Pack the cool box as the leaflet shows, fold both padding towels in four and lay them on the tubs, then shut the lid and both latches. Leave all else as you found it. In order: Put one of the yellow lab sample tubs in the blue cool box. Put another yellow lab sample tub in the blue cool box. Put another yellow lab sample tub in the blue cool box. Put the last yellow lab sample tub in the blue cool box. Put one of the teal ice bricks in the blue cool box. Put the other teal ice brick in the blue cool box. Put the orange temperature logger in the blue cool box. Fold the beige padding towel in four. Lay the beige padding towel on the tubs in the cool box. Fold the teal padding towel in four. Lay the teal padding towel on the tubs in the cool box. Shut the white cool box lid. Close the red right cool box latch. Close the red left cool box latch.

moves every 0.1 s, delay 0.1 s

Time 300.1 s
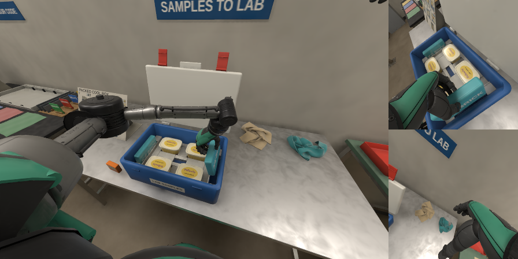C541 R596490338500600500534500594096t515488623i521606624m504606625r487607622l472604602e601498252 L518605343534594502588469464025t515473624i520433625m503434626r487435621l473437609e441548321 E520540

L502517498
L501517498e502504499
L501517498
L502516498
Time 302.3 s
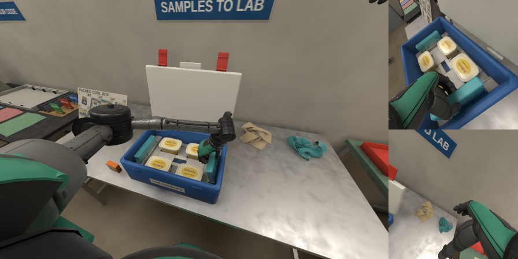C541 R596491338500600500534500594096t515488623i521606624m504606625r487607622l472604602e602498252 L520619342534594502588469464025t515473624i520433625m503434626r487435621l473437609e444554320 E520540

L502503501
L501504501
L500505500
L500505499t501471489i500518494m501512495r501503499
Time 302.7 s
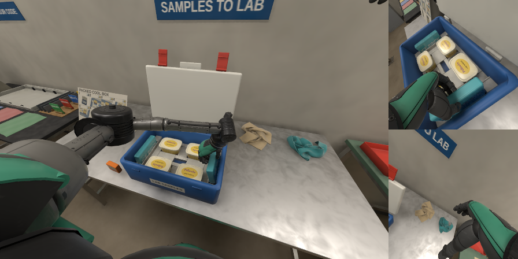C541 R596491338500600500534500594096t515488623i521606624m504606625r487607622l472604602e602498252 L520621343533594502588470464025t515473624i520433625m504434625r487436621l473437609e445555320 E520540

L500505499501500500500
L500498499500500500500
hold
hold
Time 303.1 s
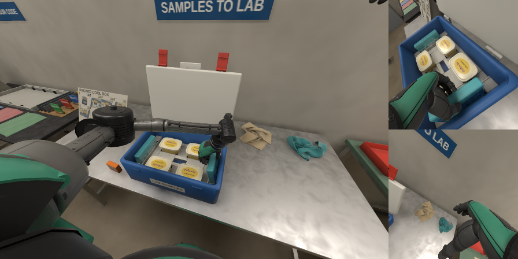C541 R596491338500600500534500594096t515488623i521606624m504606625r487607622l472604602e602498253 L520621343533594503588470464025t516474624i521433625m504435625r488436620l473437609e445555320 E520540

hold
hold
hold
L500498500501500500500
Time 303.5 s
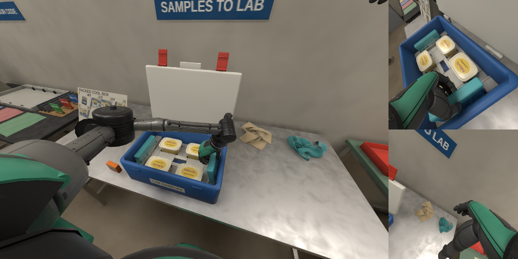C541 R596491338500600500534500594096t515488623i521606624m504606625r487607622l472604602e602498252 L520621343533594502588470464025t516474624i521433625m504435625r488436620l473437609e445555320 E520540

hold
L500498501
L501498501501500499500
L501499501502500499500t499469489m500510496r500502500
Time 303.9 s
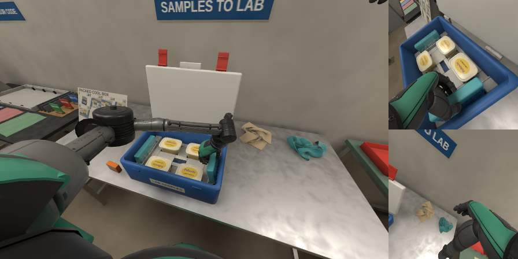C541 R596491338500600500534500594096t515488623i521606624m504606625r487607622l472604602e602498252 L520621343533594503588470464025t516474624i521433625m504435625r488436620l473437609e445555320 E520540

L500501499503500499500
L499503497504500499500
L499504495504500498500
L499505495504500499500
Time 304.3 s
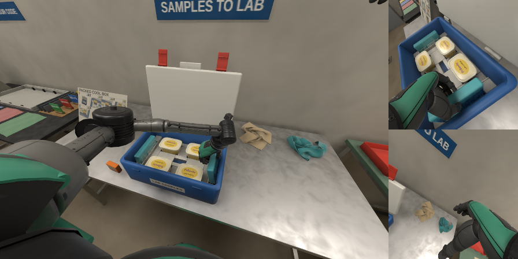C541 R596491338500600500534500594096t515488623i521606624m504606625r487607622l472604602e602498252 L521622343534594506588470463025t516474624i521433625m503435625r488436621l473437609e445556320 E520540

L499498499500500500500
L499498499499500500500
hold
hold
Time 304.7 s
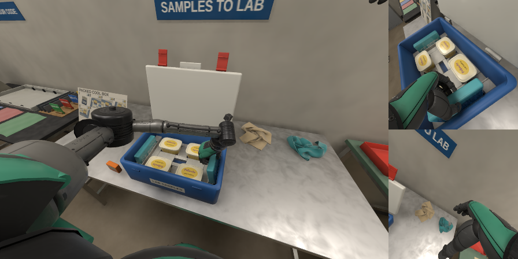C541 R596491338500600500534500594096t515488623i521606624m504606625r487607622l472604602e602498252 L521621343535593508588470462025t516474624i521433625m503435624r488436621l473437609e444556320 E520540

hold
hold
L499498498502501500500
L499497498
L500495499
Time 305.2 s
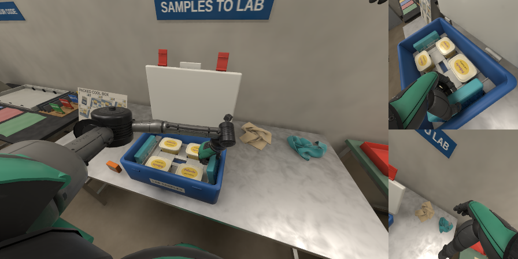C541 R596491338500600500534500594096t515488623i521606624m504606625r487607622l472604602e601498252 L520621342535593509588471461025t516474624i521433625m503435624r488436621l473437609e444556320 E520540

L500495500501500499500
L500495500502500499500
L500495501503500499500
L500496500504500498500
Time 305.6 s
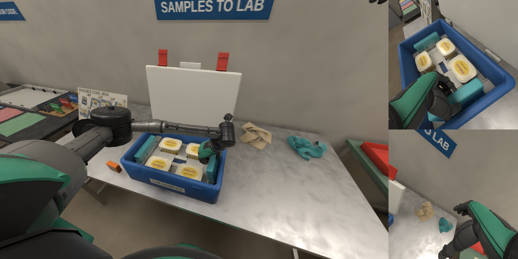C541 R596491338500600500534500594096t515488623i521606624m504606625r487607622l472604602e602498252 L520620343535593511587471461025t515474624i521433625m503434625r488435621l473437609e444556320 E520540

L500497499505500498500
L499498497505500498500m501510497r501504499
L499498496505500498500
L499499496504500498500
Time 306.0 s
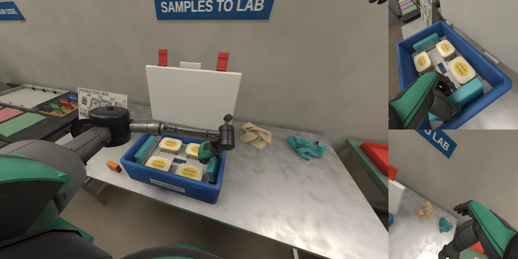C541 R596491338500600500534500594096t515488623i521606624m504606625r487607622l472604602e602498252 L520619342538591517587472459025t515474624i521433625m503434625r488435621l473437609e443556320 E520540

L499499496503501499500
hold
L500498499501500500500
hold
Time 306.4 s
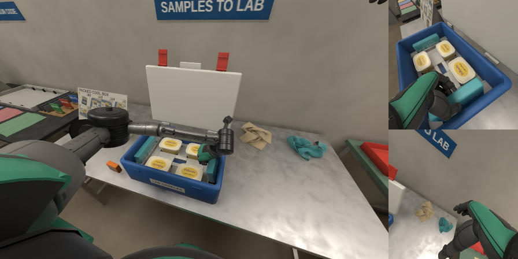C541 R596491338500600500534500594096t515488623i521606624m504606625r487607622l472604602e602498252 L520619342539590520586472458025t515474624i521433625m503434625r488435621l473437609e442556319 E520540

hold
hold
L500498499499501500500
L500498500498501500500
L500498500497501501500
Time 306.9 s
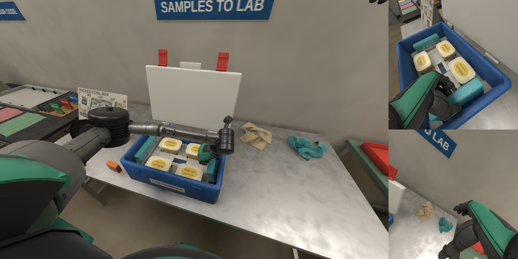C541 R596491338500600500534500594096t515488623i521606624m504606625r487607622l472604602e602498252 L520619341538590519586472458025t515474624i521433625m503434625r488435621l473437609e442556319 E520540

L500498500497500501500
L500500500
L500502500499501500500
L500504499
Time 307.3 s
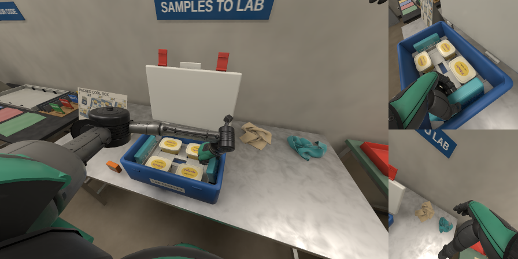C541 R596491338500600500534500594096t515488623i521606624m504606625r487607622l472604602e602498252 L520620342537591516587472459025t515474624i521433625m503434625r488435621l473437609e442556319 E520540

L499504499
L499504499500500500500
L500503500
L500503500
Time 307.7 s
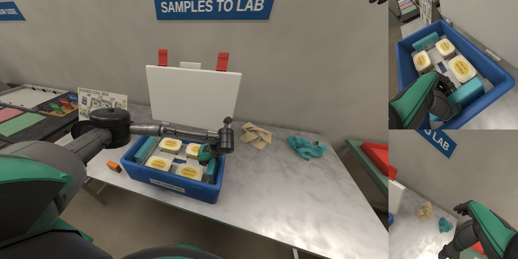C541 R596491338500600500534500594096t515488623i521606624m504606625r487607622l472604602e602498252 L520621342537591516587472459025t515474624i521433625m503434625r488436621l473437609e442557319 E520540

L500504500
L500499500
L500498500
hold
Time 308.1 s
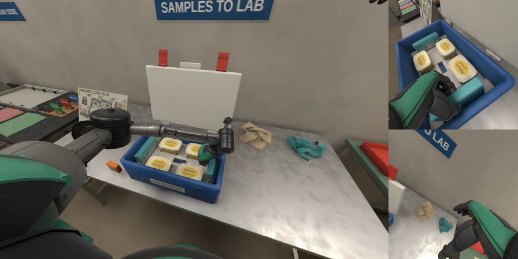C541 R596491338500600500534500594096t515488623i521606624m504606625r487607622l472604602e602498253 L520621342537592516587472459025t515474624i521433625m503434625r488436621l473437609e443557319 E520540

hold
hold
hold
hold
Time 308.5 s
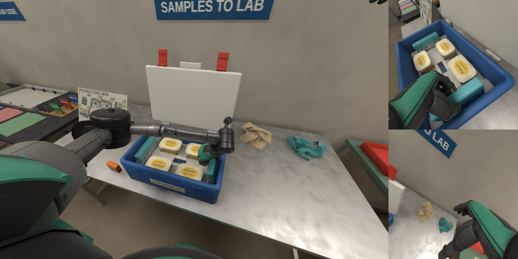C541 R596491338500600500534500594096t515488623i521606624m504606625r487607622l472604602e602498252 L520621342537592516587472459025t515474624i521433625m503434625r488436621l473437609e443557319 E520540

L499498500
L499496500
L500495499
L499494499
L499495498
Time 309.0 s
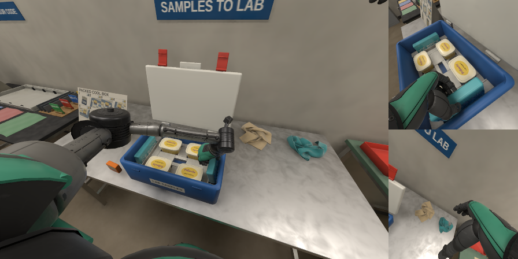C541 R596491338500600500534500594096t515488623i521606624m504606625r487607622l472604602e601498252 L520621341537592516587472459025t515474624i521433625m503434625r488436621l473437609e442557319 E520540

L499496498
L499498497
hold
L500499498
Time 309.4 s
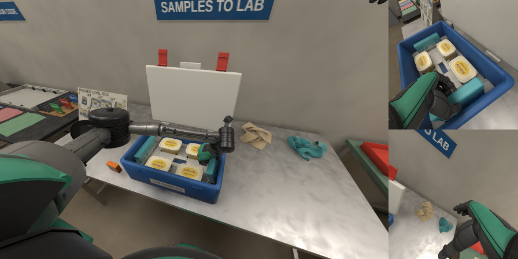C541 R596491338500600500534500594096t515488623i521606624m504606625r487607622l472604602e602498252 L520620341537592516587472459025t515474624i521433625m503434625r488436621l473437609e442556319 E520540

L500498499
Lt502469488m501509497r499504499
hold
L500499500
L500500500499500500500
L500502500
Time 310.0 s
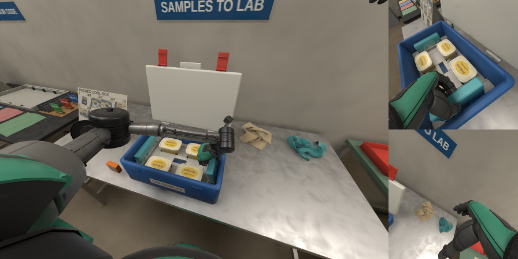C541 R596491338500600500534500594096t515488623i521606624m504606625r487607622l472604602e602498252 L520620341537592516587472459025t515474624i521433625m504434625r487436621l473437609e442557319 E520540

L500502500499500500500
L500503501499500500500
L500502501498500500500
L500502500
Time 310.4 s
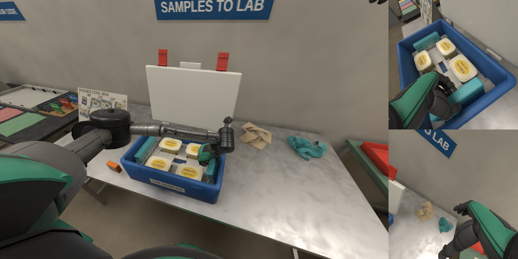C541 R596491338500600500534500594096t515488623i521606624m504606625r487607622l472604602e602498252 L520622341536592514587472460025t515474624i521433625m504434625r487436621l473437609e442557319 E520540

L500502500
L499503499500500501500
L499503498
L500503498
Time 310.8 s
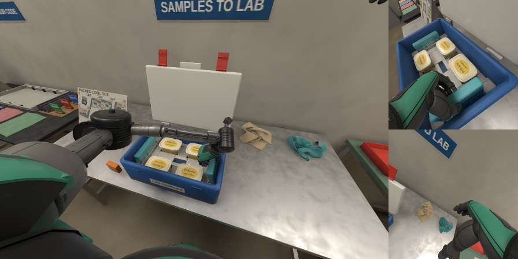C541 R596491338500600500534500594096t515488623i521606624m504606625r487607622l472604602e602498252 L520623341536592513587472460025t516474624i521433625m504434625r487436621l473437609e443558319 E520540

L500503498
hold
hold
L498502499t499476492i500513496m500507498
L497502500t499492498i500504499m500502499r500501500
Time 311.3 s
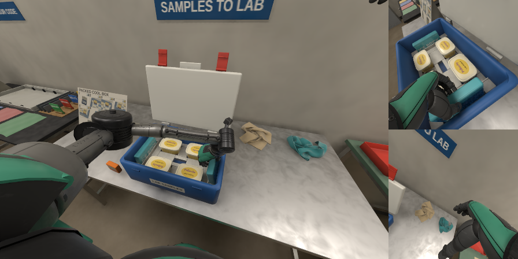C541 R596491338500600500534500594096t515488623i521606624m504606625r487607622l472604602e601498252 L520623342536593513587472460025t516474624i521433625m504434625r487436621l473437609e443558319 E520540

Lt500501500i500499500m500499500r500499500l500499500
Li500498500m500498500r500498500l500498500
Lt500501500i500498500m500497500r500497500l500497500
Li500497500m500497500r500497500l500497500
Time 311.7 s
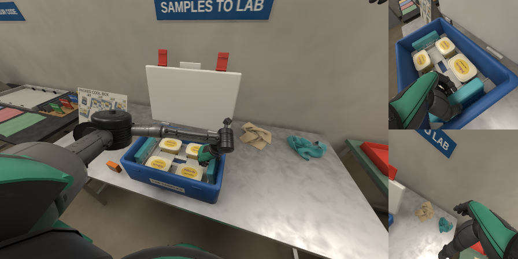C541 R596491338500600500534500594096t515488623i521606624m504606625r487607622l472604602e601498252 L520624342536593513587472460030t517477625i521432625m504433625r487435621l473435609e443558319 E520540

Lt499504499i500495500m500495500r500493500l500493500
Lt498502499i500497500l500491500
Lt497501499r500495500l500493500
hold
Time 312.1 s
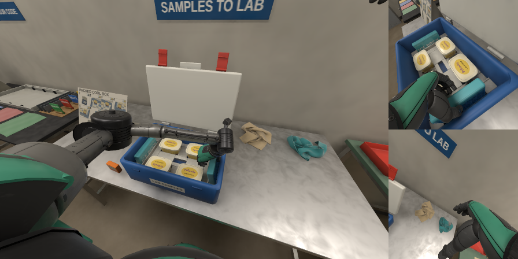C541 R596491338500600500534500594096t515488623i521606624m504606625r487607622l472604602e602498252 L520624342535593513587472460039t516481624i521428625m504428625r487429621l473427609e443558319 E520540

L500499500t498498500
L499496500t499497500
L498491500
L496485500t499497500
L496481500t500497500
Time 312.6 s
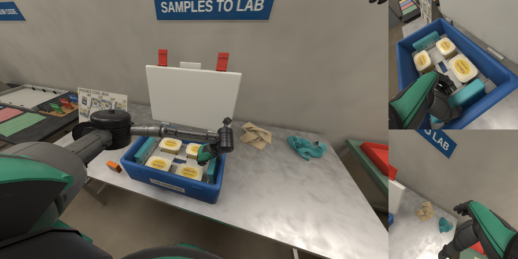C541 R596491338500600500534500594096t515488623i521606624m504606625r487607622l472604602e601498252 L519622342536593513587472460038t514480624i521428625m504428625r487427621l473425609e442558319 E520540

L496480500t500499500e496489503
L497481500t501500500
L496481500
L497482499
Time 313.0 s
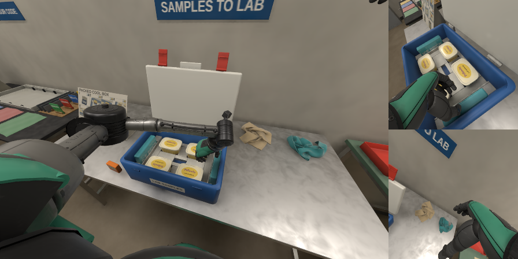C541 R596491338500600500534500594096t515488623i521606624m504606625r487607622l472604602e602498252 L518615342536592513587472460035t514478624i521428625m504428625r487427621l473425609e440554320 E520540

L498485499
L499488499
L499493499
hold
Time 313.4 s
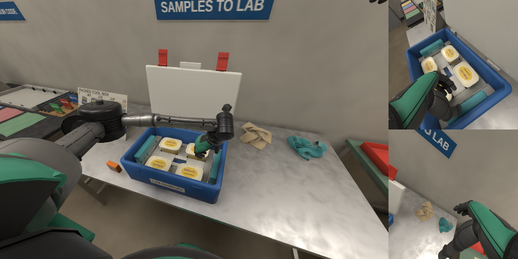C541 R596490338500600500534500594096t515488623i521606624m504606625r487607622l472604602e601498252 L517608342536592513587472460036t515478624i521428625m504428625r487427621l473425609e439552320 E520540

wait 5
L500500500
hold
hold
Lt500502501i499498501
Lt500508502i499490502m500508496r501505498l500501500
Lt500520502i497479502m501525477r501519487l503515496
Lt501526500i496475499m502526462r502530468l506532481
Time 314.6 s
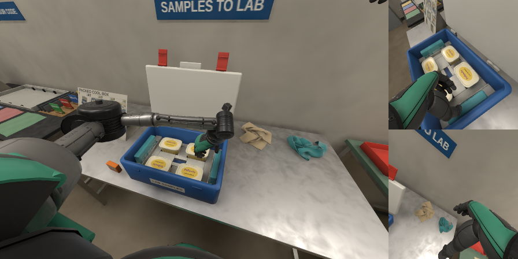C541 R596490338500600500534500594096t515488623i521606624m504606625r487607622l472604602e601498252 L517608341536593513587472460039t515481625i521424626m504429624r487428621l473426609e439551320 E520540

Lt500525497i495477496m502517461r502527454l506533463
Li497487496m501506475r502513460l503519457
Lt500508498l501506472
Lm500501494
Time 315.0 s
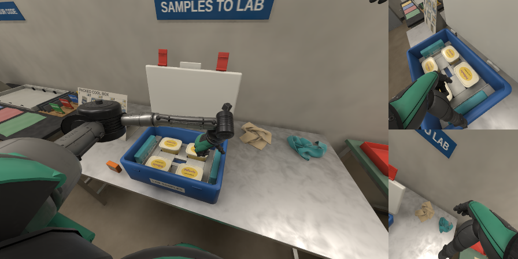C541 R596490338500600500534500594096t515488623i521606624m504606625r487607622l472604602e601498252 L517608341535593513587472460068t515509624i516396624m506456582r490461575l479462574e439551320 E520540

Lm500500495r500500497l501500498
Ll501500498
hold
hold
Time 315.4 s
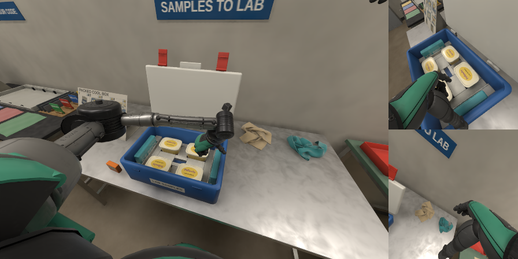C541 R596490338500600500534500594096t515488623i521606624m504606625r487607622l472604602e601498252 L517608341536593513587472460072t515512623i515394623m506457575r490460566l479462562e439551320 E520540

hold
Ll500499499
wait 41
L491498500500503502500t500490501i499512502
L481497501500507504500t500485501i499518502
L470494502500511506500t500485501i500517501
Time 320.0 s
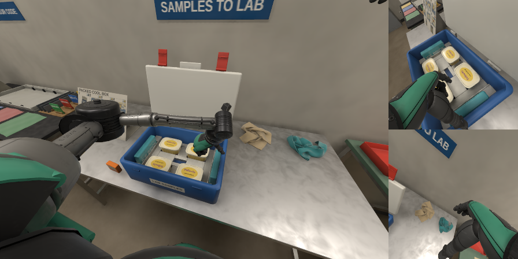C541 R596491338500600500534500594096t515488623i521606624m504606625r487607622l472604602e601498252 L514607342534593512587474458064t515507624i515401625m506457574r490460566l479461560e438551320 E520540

L462493503500514508500t500488500i500512500e467485495
L458492503500515509500t500487500i500510500
L457493502500515509500i500508500m500500499r500499499l500500499
L457494502500515509500t500498500i500501500m501500500r500499500
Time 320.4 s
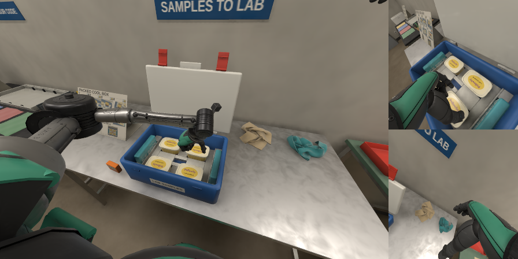C541 R596490338500600500534500594096t515488623i521606624m504606625r487607622l472604602e602498252 L499605342526596506579483441038t515490624i515418625m506457574r490460566l479461560e425546318 E520540

L456495502500515509500t500498500i500501500m500500501
L455496502500515509500t500490499i501511499m500500499r500500499l500500499
L455497503500516509500t500499500i500501500m499500500r500500501l500500501
L456497504500516509500t500495500i500504500r500501500l501500500
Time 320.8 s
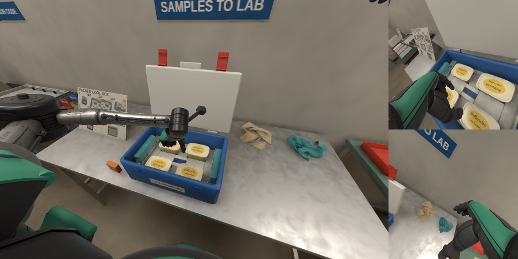C541 R596490338499600500534500594096t515488623i521606624m504606625r487607622l472604602e601498252 L480603343514599502566492425027t515483624i515425625m506457574r490460565l479461559e408542310 E520540

L457498504500515509500t500504500i500494500m500500501r500500501l500500501
L457499504501515508500t500502500i500497500
L456500505501516506500
L454500504500516504500
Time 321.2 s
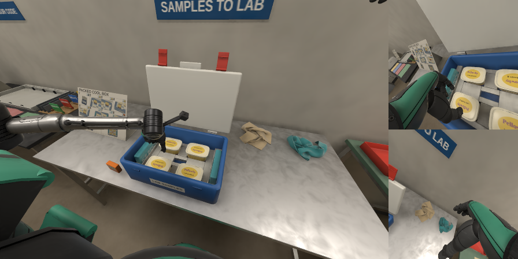C541 R596490338500600500534500594096t515488623i521606624m504606625r487607622l472604602e601498252 L461602345503600501548499412031t515485624i515421625m506457574r490460566l478461560e394540298 E520540

L452500503500516502500
L452501503500516500500
L453501503500516499500
L453501503501515500500e483494447
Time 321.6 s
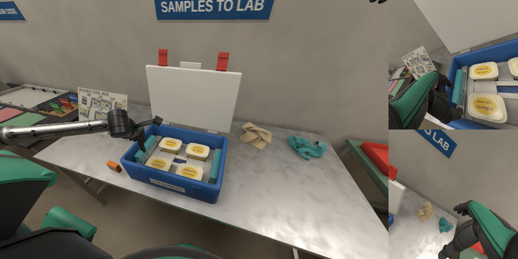C541 R596490338500600500534500594096t515488623i521606624m504606625r487607622l472604602e602498253 L442603346501600500526500404032t515485624i515421625m506457575r490460566l478461560e381536277 E520540

L452502503501515500500
L450504503500515500500
L448506503500516500500
L450506503500517500500
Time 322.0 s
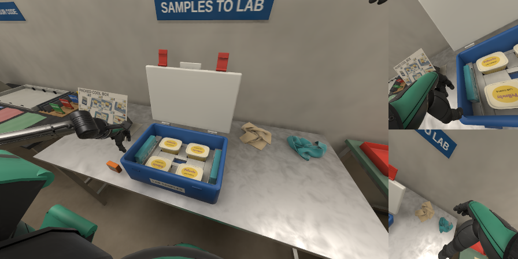C541 R596491338500600500534500594096t515488623i521606624m504606625r487607622l472604602e602498253 L422605348501600500505500400032t515485624i515421625m506457575r490460566l478461560e376534257 E520540

L453506503500518500500e500494483
L458507503500518500500
L464509502501517500500
L471516501501515500500
